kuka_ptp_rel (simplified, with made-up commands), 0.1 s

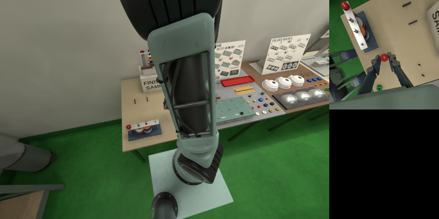R joints -43 20 -58 132 45 48 49, 375 19 168, 3 25 -97, 99 -13 0, 26. Torso joints 382. Base. Camera -11 119 706, 54 -13 -83, -23 -97 0

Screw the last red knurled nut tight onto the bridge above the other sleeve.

PTP_REL {A1 -3.98, A2 -2.87, A3 -0.33, A4 2.50, A5 -2.12, A6 -2.20, A7 2.29}
GRIP(15.9)
